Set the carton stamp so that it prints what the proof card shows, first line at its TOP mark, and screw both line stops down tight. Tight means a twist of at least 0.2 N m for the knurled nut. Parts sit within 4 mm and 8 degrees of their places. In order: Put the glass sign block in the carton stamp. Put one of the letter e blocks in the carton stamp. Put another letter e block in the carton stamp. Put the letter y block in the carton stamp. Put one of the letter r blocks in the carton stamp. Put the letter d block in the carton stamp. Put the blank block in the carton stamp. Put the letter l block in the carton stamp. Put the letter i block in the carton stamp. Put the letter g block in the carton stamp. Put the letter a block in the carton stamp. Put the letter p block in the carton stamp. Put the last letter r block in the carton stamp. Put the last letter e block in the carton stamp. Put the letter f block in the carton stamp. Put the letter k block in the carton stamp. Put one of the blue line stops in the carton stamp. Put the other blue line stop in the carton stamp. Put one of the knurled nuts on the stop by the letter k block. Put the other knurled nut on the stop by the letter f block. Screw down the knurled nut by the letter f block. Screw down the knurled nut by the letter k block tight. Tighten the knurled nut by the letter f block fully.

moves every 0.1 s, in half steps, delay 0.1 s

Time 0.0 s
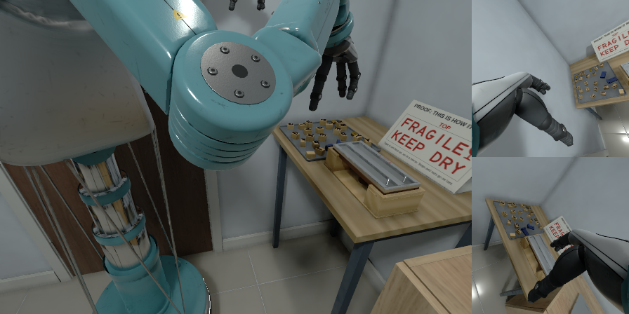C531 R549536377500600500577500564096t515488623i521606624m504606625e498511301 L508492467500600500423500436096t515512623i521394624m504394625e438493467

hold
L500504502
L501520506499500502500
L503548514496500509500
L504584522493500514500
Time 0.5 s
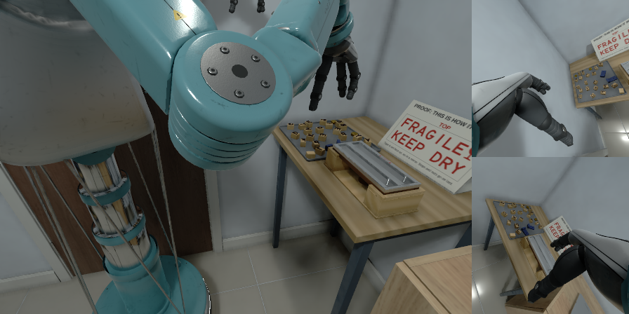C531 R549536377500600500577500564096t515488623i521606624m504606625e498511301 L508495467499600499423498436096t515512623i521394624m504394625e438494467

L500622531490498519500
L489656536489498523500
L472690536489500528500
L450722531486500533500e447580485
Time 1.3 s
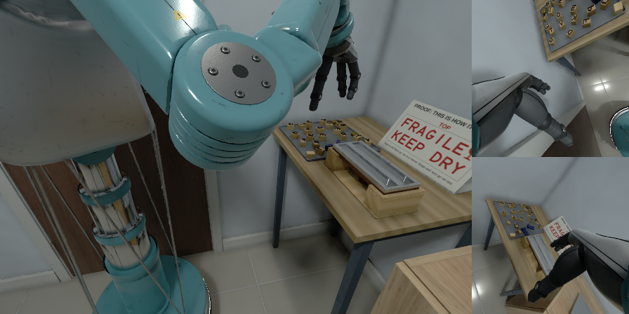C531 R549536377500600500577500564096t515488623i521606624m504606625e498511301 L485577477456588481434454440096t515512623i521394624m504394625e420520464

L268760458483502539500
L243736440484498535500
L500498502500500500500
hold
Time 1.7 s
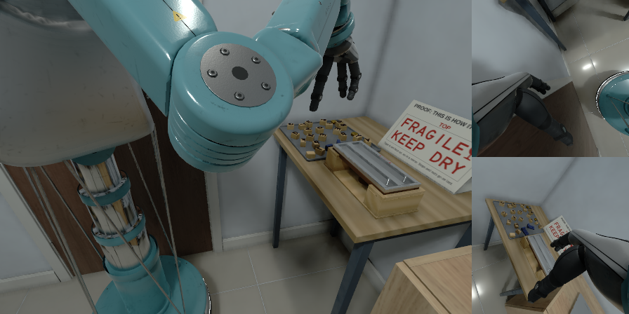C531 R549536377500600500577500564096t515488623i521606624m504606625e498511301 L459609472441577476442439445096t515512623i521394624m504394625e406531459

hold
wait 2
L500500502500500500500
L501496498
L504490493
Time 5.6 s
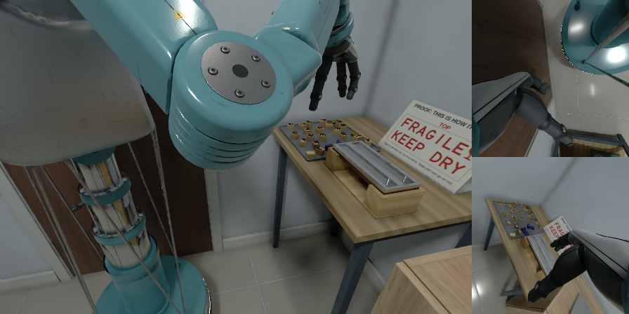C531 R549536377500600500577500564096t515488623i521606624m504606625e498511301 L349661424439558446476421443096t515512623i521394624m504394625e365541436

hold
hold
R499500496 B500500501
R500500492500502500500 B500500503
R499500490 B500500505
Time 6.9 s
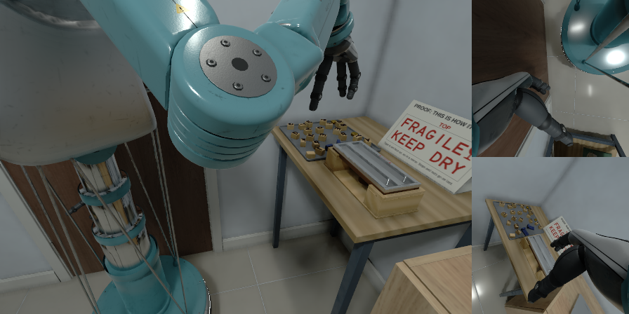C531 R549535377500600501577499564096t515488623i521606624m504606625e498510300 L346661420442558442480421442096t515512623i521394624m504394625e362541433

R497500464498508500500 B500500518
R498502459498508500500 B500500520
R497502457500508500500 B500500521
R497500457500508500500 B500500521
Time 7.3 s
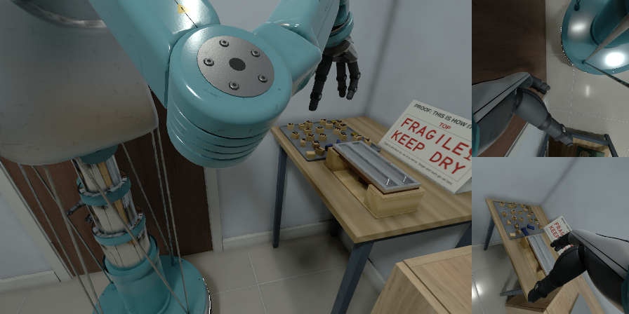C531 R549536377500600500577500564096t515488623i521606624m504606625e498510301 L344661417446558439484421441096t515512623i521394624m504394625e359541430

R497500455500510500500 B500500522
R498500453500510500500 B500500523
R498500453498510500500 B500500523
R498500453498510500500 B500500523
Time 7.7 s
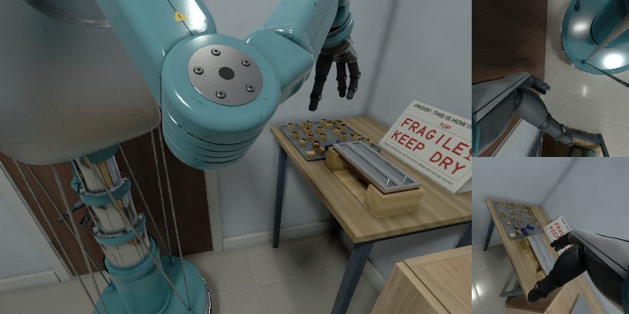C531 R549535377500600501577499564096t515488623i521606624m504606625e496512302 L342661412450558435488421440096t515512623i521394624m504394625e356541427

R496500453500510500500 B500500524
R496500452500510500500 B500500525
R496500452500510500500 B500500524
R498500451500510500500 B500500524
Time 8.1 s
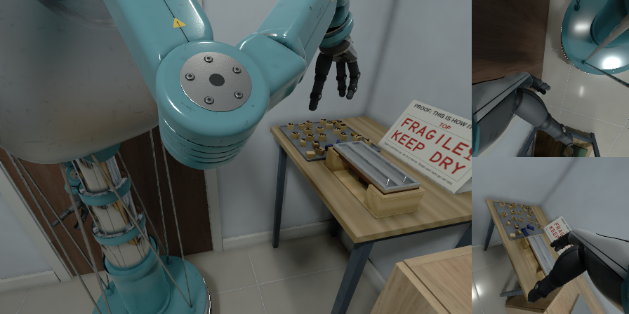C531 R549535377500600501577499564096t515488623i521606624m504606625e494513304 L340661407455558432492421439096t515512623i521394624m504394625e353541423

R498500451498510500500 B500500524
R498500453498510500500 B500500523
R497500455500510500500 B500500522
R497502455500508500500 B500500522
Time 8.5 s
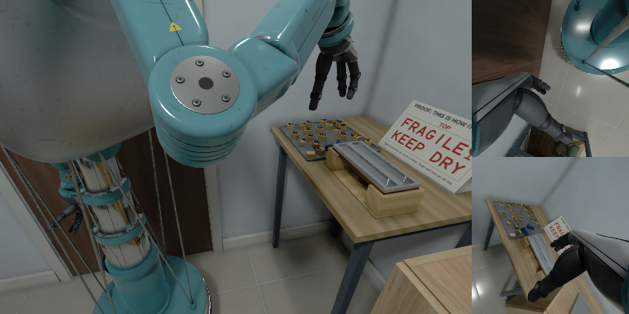C531 R549535377500600500577500563096t515488623i521606624m504606625e492514307 L338661403460558429497421438096t515512623i521394624m504394625e350541419

R497502457500508500500 B500500522
R498500459500508500500 B500500521
R498500461498508500500 B500500519
R499500463498508500500 B500500518
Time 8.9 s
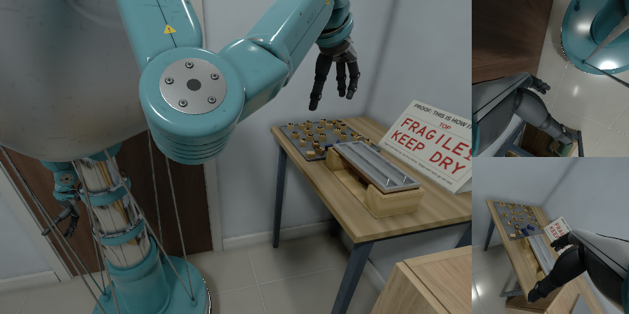C531 R549536378500600501577500564096t515488623i521606624m504606625e490515309 L337661398465558426501421438096t515512623i521394624m504394625e348541415

R497500466500508500500 B500500517
R498500468500506500500 B500500516
R498500469500506500500 B500500515
R499500473500506500500 B500500513
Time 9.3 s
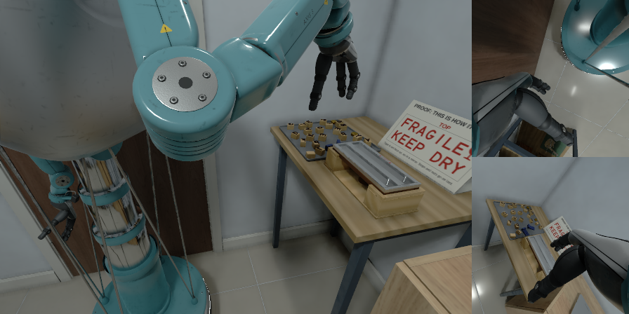C531 R549536377500600500577500564096t515488623i521606624m504606625e488515311 L337661394469558424504421438096t515512623i521394624m504394625e346541412

R500500477 B500500511
R499500482500504500500 B500500510
R498500484 B500500508
R499500488500502500500 B500500506
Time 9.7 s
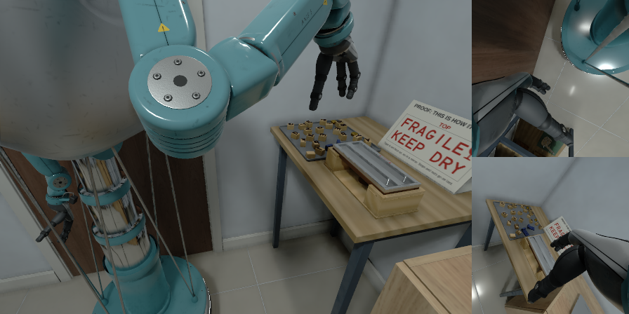C531 R549535378500600501577500564096t515488623i521606624m504606625e487515312 L336661392471558423506421439096t515512623i521394624m504394625e345541410

R499500490500502500500 B500500505
R500500494
B500500501
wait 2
B502498502
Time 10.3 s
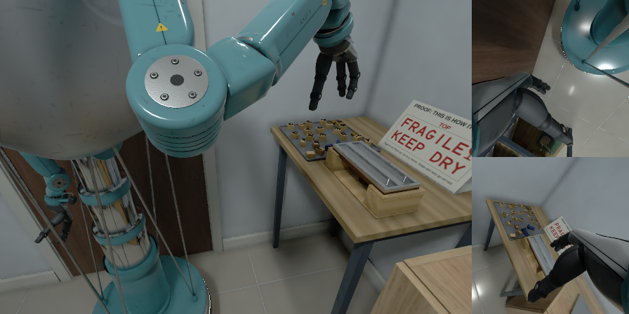C531 R549535377500600501577500564096t515488623i521606624m504606625e486515313 L336661391472558423507421439096t515512623i521394624m504394625e345541409

B508492508
B516483516
B525475525
B533467532
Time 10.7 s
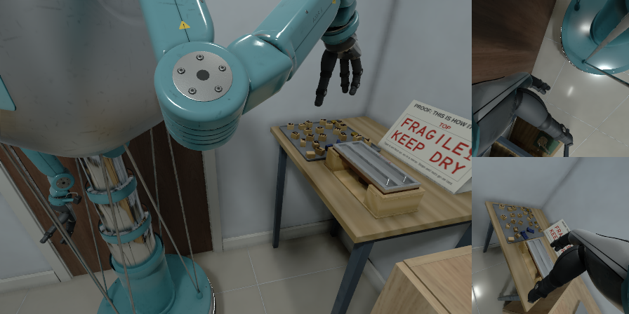C531 R555535385500600501575499566096t515488623i521606624m504606625e492515316 L342661391475558422509421439096t515512623i521394624m504394625e348541409

B540461538
B544458542
B545457543
B544457543
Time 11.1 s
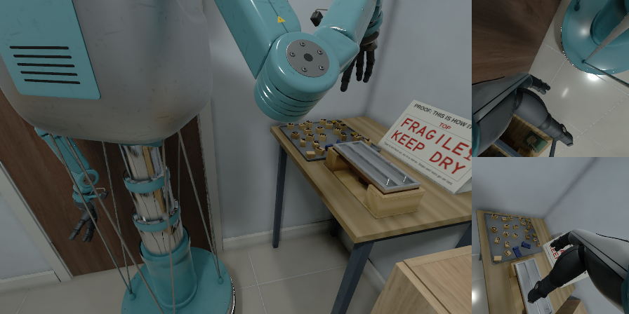C531 R577536413500600501566500575096t515488623i521606624m504606625e520515336 L364661394484558420516421440096t515512623i521394624m504394625e367541412

B542459541
B538464537
B531470531
B523477523
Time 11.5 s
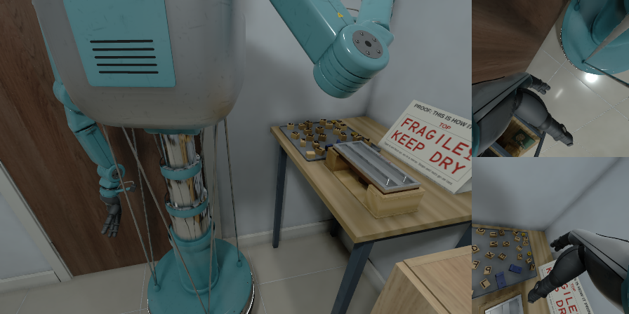C531 R595536444500600500557500582096t515488623i521606624m504606625e548515362 L385661400494557418523421443096t515512623i521394624m504394625e387541418

B515485514
B506494506
hold
hold
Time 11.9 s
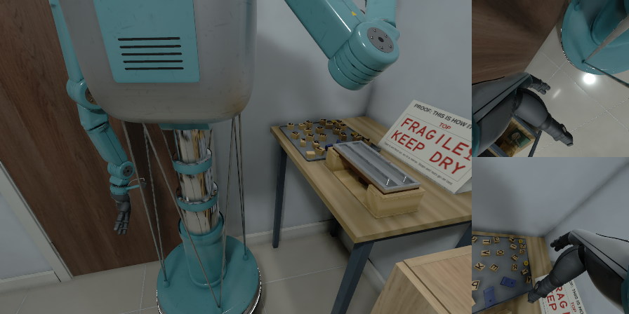C531 R599536454500600500554500584096t515488623i521606624m504606625e558515373 L392661402497557418525421444096t515512623i521394624m504394625e394541421

hold
hold
hold
hold
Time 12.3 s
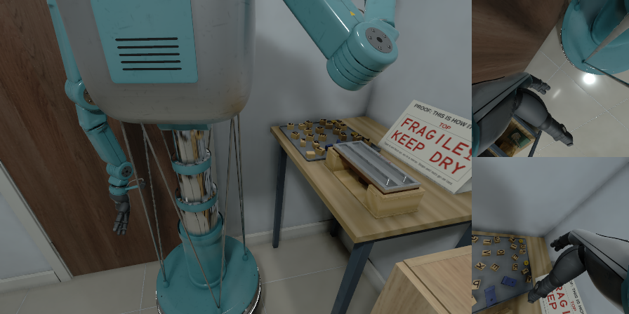C531 R599536454500600501554500584096t515488623i521606624m504606625e558515372 L391661401497557418525421444096t515512623i521394624m504394625e394541421

hold
R500504500 L500504500e500504500
R500514500e500512500 L500512500e502512500
R500526500e499526502 L500526500e503526497
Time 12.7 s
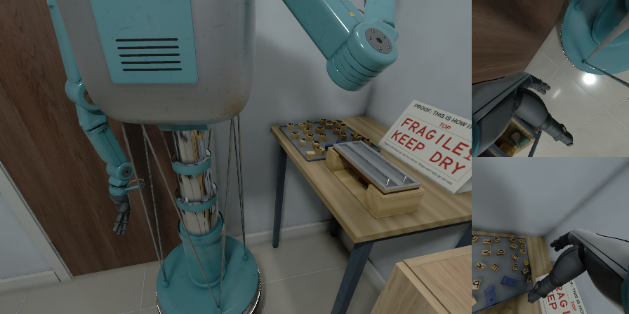C531 R599536454500600501554500584096t515488623i521606624m504606625e558515372 L391661401497558418525421444096t515512623i521394624m504394625e394542421

R500538500e497538503 L500540498e508538506
R500550500e494544501 L500550498e532548545
R500556502e492544500 L500556500e532548543
R500552502e494544501 L500552502e513546517
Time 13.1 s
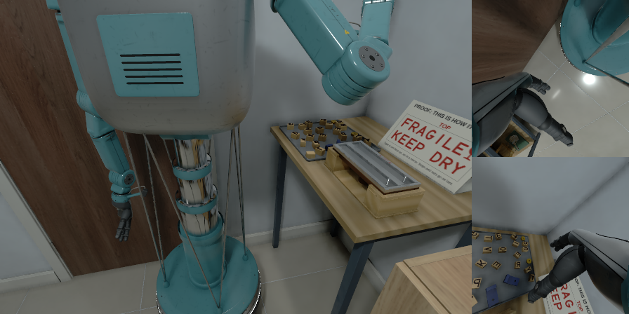C531 R598545454500600501554500584096t515488623i521606624m504606625e557522373 L391670401497558418525421444096t515512623i521394624m504394625e397549425

R500544500e497542503 L500550498498500500500e501546504
R500544498e497542503 L500550498e501544504
R500548500e494542501 L500550500e501544504
R500548500e494542501 L500550502e501544504
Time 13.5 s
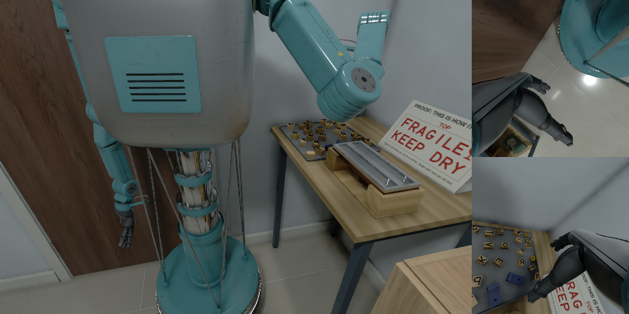C531 R599556454500600501554500584096t515488623i521606624m504606625e556532373 L391680401497558418525421444096t515512623i521394624m504394625e399560428

R500544500e497542503 L500548500e501544504
R500544500e497540503 L500550500e501544504
R500544500e494540501 L500550502e501544506
R500540500e496538501 L500544502e491544490
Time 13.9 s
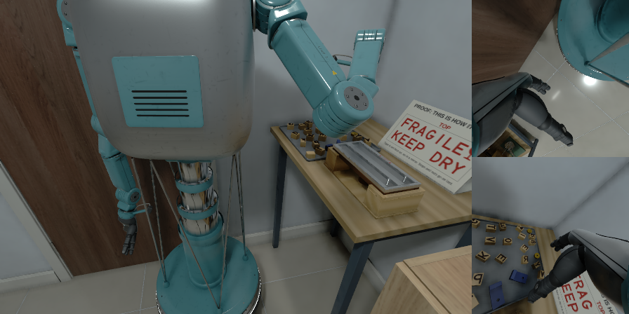C531 R599566454500600501554500584096t515488623i521606624m504606625e555541373 L391690401497558418525421444096t515512623i521394624m504394625e399570428

R500528500e500530502 L500532502e474532447
R500514498 L496516501e480516454
hold
hold
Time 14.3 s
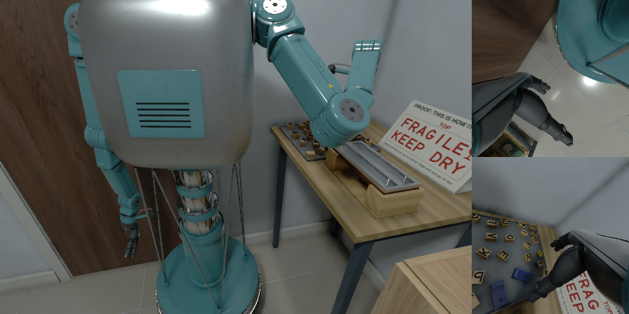C531 R599570453500600501554499584096t515488623i521606624m504606625e554547373 L391696402497557418525421444096t515512623i521394624m504394625e396577422

R500502502
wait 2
Rm500497500
R500500500i498500500m500480498
Ri496500500m500453483
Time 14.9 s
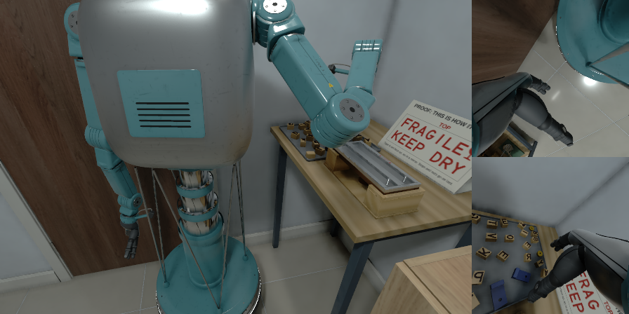C531 R599570454500600501554500584096t515488623i521606624m504606625e554547373 L391696401497557418525421444096t515512623i521394624m504394625e396576422

Ri495500500m502443459
Ri496500500m502459453
Rm502482465
hold
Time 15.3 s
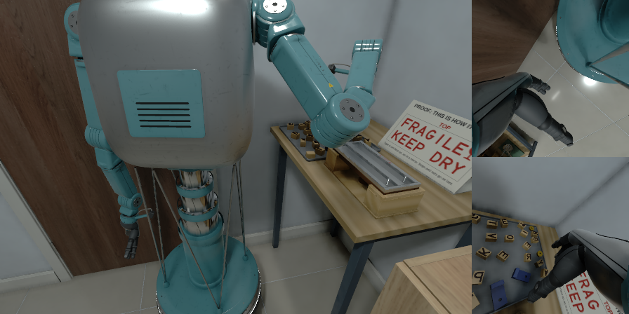C531 R599570454500600501554500584073t515488623i516605624m505547590e554547373 L391696401497557418525421444096t515512623i521394624m504394625e396576422

hold
R500504506500492500500t500501500i499495501m500500499
R498506515500482500500t500506501i500489501
R498510523500474500500t500512501i500484501
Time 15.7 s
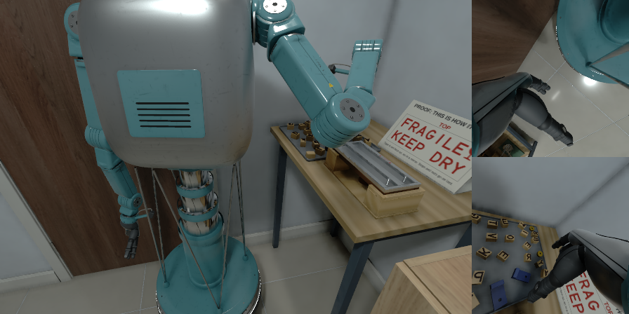C531 R599571454500600501552500585071t515488623i515604624m506543575e555547373 L391696401497557418525421444096t515512623i521394624m504394625e396576422

R497512528500468500500t500515501i500486500
R496512532500464500500t500513500i500487500
R496512532500464500500t500512500i500487500
R496512534500464500500t500513500i500494500
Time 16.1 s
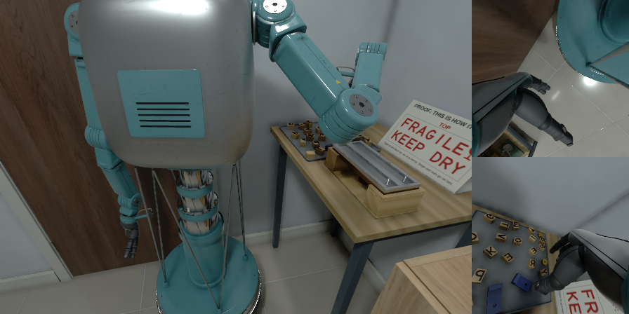C531 R598573460500600500531500595047t515503624i515586625m506543575e560545376 L391696401497557418525421444096t515512623i521394624m504394625e396576422

R496512534500464500500t500512500i500495500
R494512534500464500500t500505500i500495500m500500499
R494514533500464500500t501515498i502481497m500500497
R494514533500464500500t500501500i500498500m501500500
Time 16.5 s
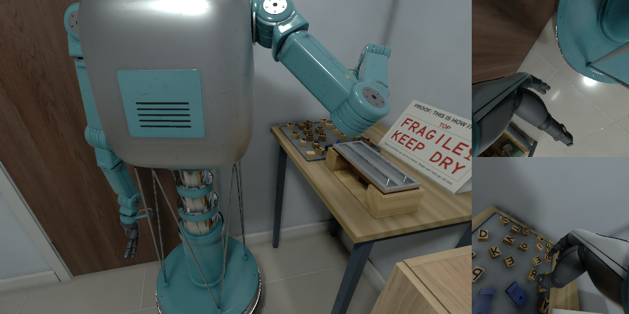C531 R597576467500600500505500600030t515516624i515578625m506543574e568544380 L391696401497557418525421444096t515512623i521394624m504394625e396576422

R496514532502464500500t500509499i500493499m500500499
R498512532500464500500t500495501i499509502m500500502
R496510532500464500500
R495510528500468500500t500495501m500500501
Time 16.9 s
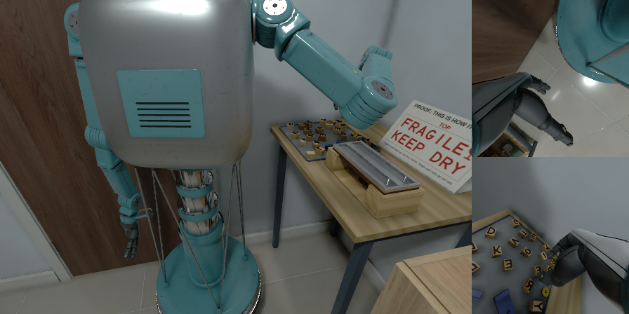C531 R596578474500600500478500598019t516522624i516570625m506543573e575542387 L391696401497557418525421444096t515512623i521394624m504394625e396576422

R496510524500472500500
R496508517500480500500
R497504513500486500500
R498502507
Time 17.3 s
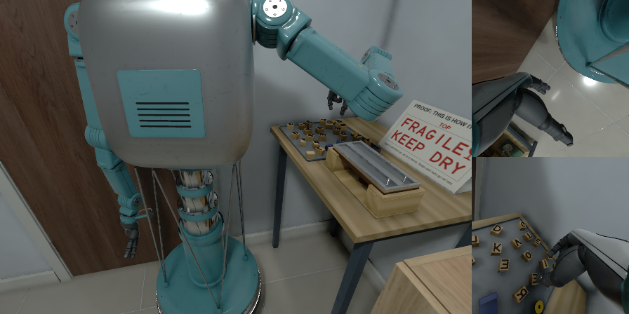C531 R595580479500600500459500591027t515517625i515576626m506543574e580540394 L391696401497557418525421444096t515512623i521394624m504394625e396576422

hold
hold
hold
R501504510500492500500
R500508523500484500500
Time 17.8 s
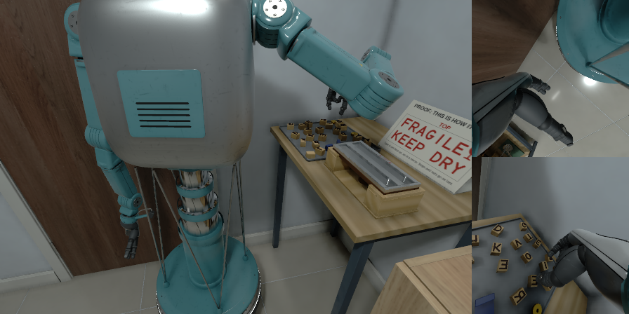C531 R594581480500600500456500590027t515517625i515576626m506543574e581540395 L391696401497557418525421444096t515512623i521394624m504394625e396576422

R501514535500476500500
R501516543500472500500
R499516546500470500500
R497514546500470500500
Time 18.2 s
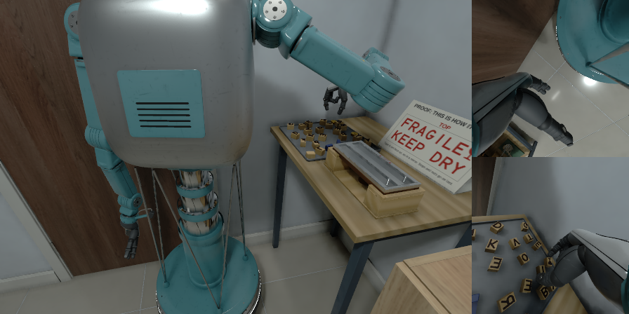C531 R594583487500600499442500581027t515517625i515576626m506543574e586538403 L391696401497557418525421444096t515512623i521394624m504394625e396576422

R499514546502470500500
R499516544502470500500
R499518544500470500500
R501518543500470500500
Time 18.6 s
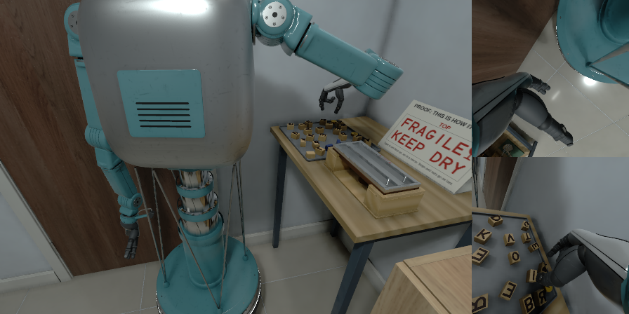C531 R594587496500600500425500566027t515517625i515576626m506543574e591534417 L391696401497557418525421444096t515512623i521394624m504394625e396576422

R501522537500472500500
R500528531502476500500
R500530523502482500500
R499526513500488500500
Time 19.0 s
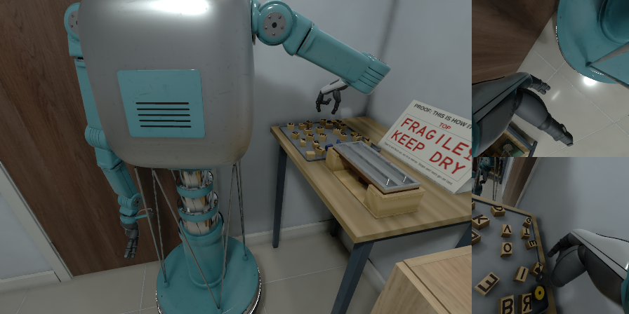C531 R594592504500600500413500550027t515517625i515576626m506543574e590536431 L391696401497557418525421444096t515512623i521394624m504394625e396576422

R499516504500494500500
hold
hold
hold
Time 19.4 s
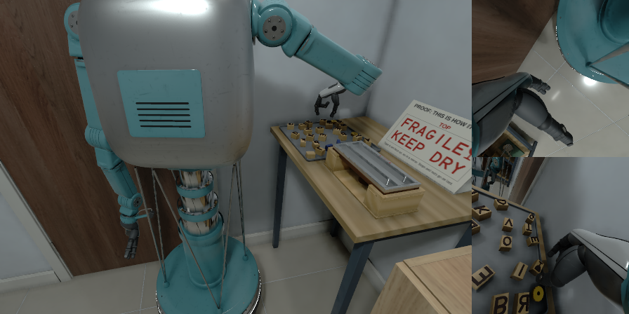C531 R594595506499600500410500544027t515517625i515576626m506543574e589538435 L391696401497557418525421444096t515512623i521394624m504394625e396576422

R502506500t500503500i500498500
R501512498
R499520496500498498500
R497524497
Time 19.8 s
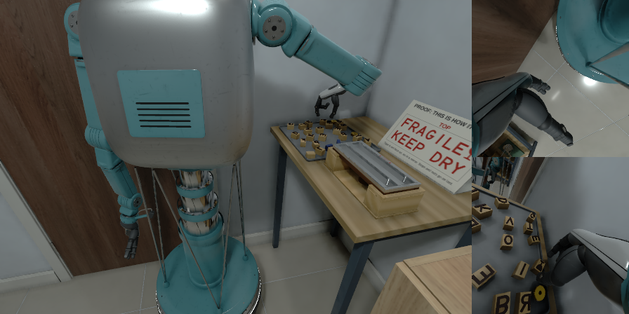C531 R594597506500600500410500544024t516519625i516574626m506543574e588539435 L391696401497557418525421444096t515512623i521394624m504394625e396576422

R498524499
R500520498
R500516498
R500512500
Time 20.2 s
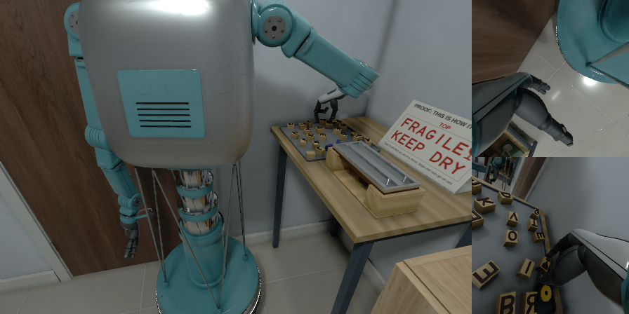C531 R594602505500600500410500544024t516520625i516574626m506543574e587541436 L391696401497557418525421444096t515512623i521394624m504394625e396576422

hold
R500502500
hold
hold
Rt500503500i500496500
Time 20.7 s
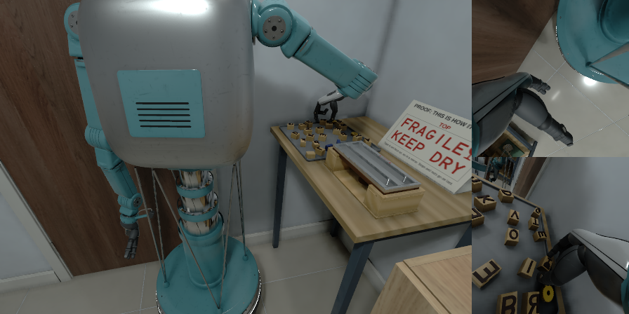C531 R594603505500600500410500544024t516520625i516574626m506543574e587541436 L391696401497557418525421444096t515512623i521394624m504394625e396576422

Rt500505500i500494500
Rt500505500i500493500
Rt499505500i499493500
Rt500505500i500493500
Rt500505500i500493500
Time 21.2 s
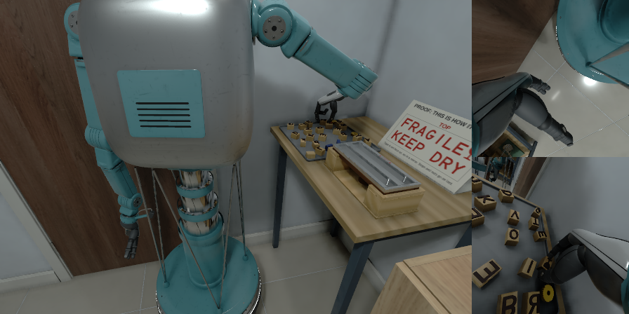C531 R594603505500600500410500544015t516525625i515567626m506543574e587541436 L391696401497557418525421444096t515512623i521394624m504394625e396576422

Rt500504499i500495499
Rt500509498i501490497m500500498
Rt501514496i502486495m500500497
Rt501515496m500500497
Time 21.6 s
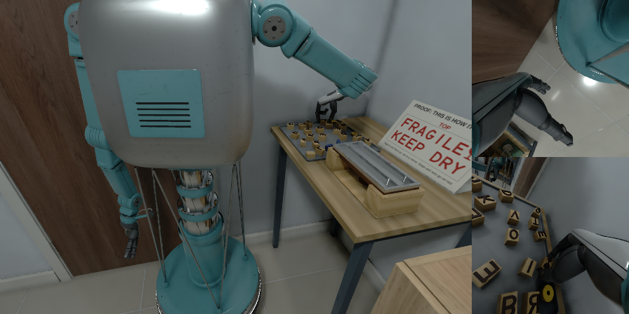C531 R594603505500600500410500544013t515526625i515564626m506543573e587541436 L391696401497557418525421444096t515512623i521394624m504394625e396576422

Rt501517496i502485496m500500497
Rt501516496m500500497
Rm500500497
Rm500500497
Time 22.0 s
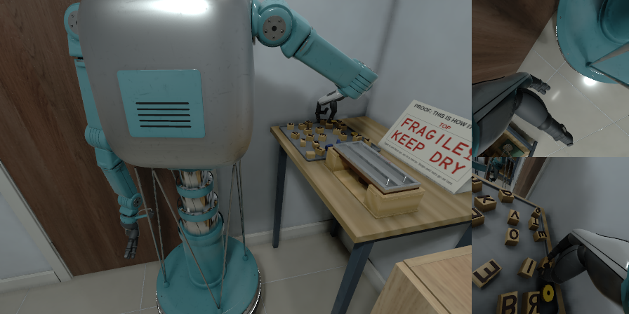C531 R594603505500600500410500544012t515527625i515564626m507544570e587541436 L391696401497557418525421444096t515512623i521394624m504394625e396576422

hold
R500496500m500500497
R500478500
R501458498
R500444475500494502500m500500497e523464469
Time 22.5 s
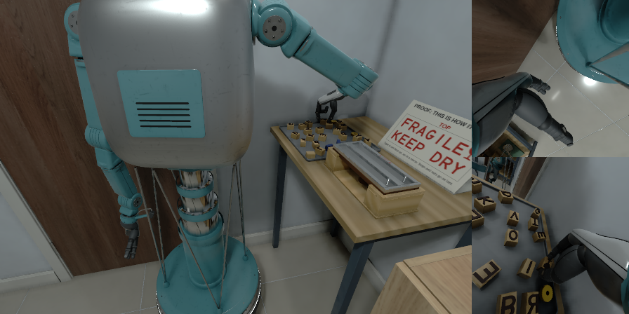C531 R594601505501600500410501544012t515527625i515564626m507544566e587541436 L391696401497557418525421444096t515512623i521394624m504394625e396576422

R497438449500488502500
R498450428500482500500
R497466414498480500500m500501499
R497474408499478502500
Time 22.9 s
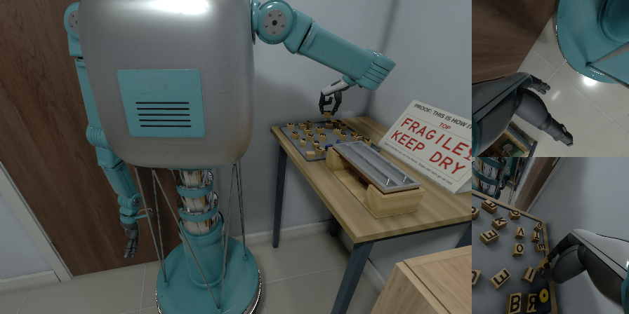C531 R594589496501600500407500537012t515527625i515564626m507544563e593532425 L391696401497557418525421444096t515512623i521394624m504394625e397576423

R495476406499476502500
R497478408500476500500
R497478410500478500500
R499478409498478500500
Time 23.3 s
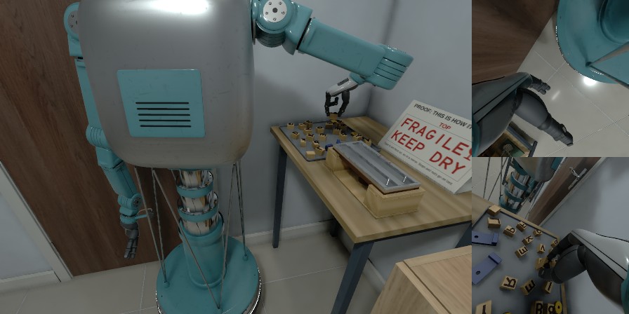C531 R593584477500600501402500521013t515527625i515564626m507545563e592528410 L391696401497557418525421444096t515512623i521394624m504394625e397576423

R501480407498478500500
R501480407498476500500e481490441
R501480407498476500500 Le496500493
R501482407498478500500e475490442
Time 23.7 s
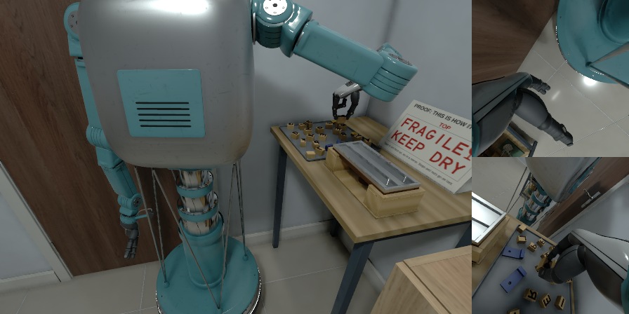C531 R593579457500600501400500504013t515527625i515564626m507545563e587530397 L391696401497557418525421444096t515512623i521394624m504394625e397576424

R505488406498480500500
R509496405498480500500
R511502406500482498500
R509510415500484498500
